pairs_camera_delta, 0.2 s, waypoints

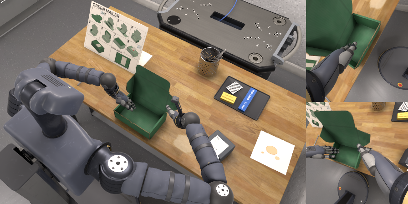R 30 92 1264, -78 34 52, 40 -35 85, 28, tips 56 104 75, 26 141 100, 4 153 102, -18 145 97, -40 123 85. L -188 45 1401, -40 70 60, -79 7 -60, 30, tips 55 -104 74, 27 -144 97, 4 -154 102, -17 -145 97, -40 -123 85. Base. Camera 2063, 0 -55 -83

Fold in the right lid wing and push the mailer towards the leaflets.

R: position x=+28 y=-18 z=+9 rotation rx=+1.4 ry=-2.2 rz=+15.1 grip=+1 thumb thumb_x=+0 thumb_y=+0 thumb_z=+0 index index_x=+0 index_y=+3 index_z=-4 middle middle_x=+0 middle_y=-1 middle_z=+1 little little_x=+0 little_y=-1 little_z=-1 | L: position x=+15 y=+23 z=+26 rotation rx=+2.2 ry=+0.6 rz=+2.9 thumb thumb_x=+0 thumb_y=+0 thumb_z=+1 index index_x=+0 index_y=+0 index_z=-1 middle middle_x=+1 middle_y=+0 middle_z=+0 ring ring_x=+0 ring_y=+0 ring_z=+1 little little_x=+0 little_y=+0 little_z=+0 | base forward=+0 left=+0 turn_left=+0.0
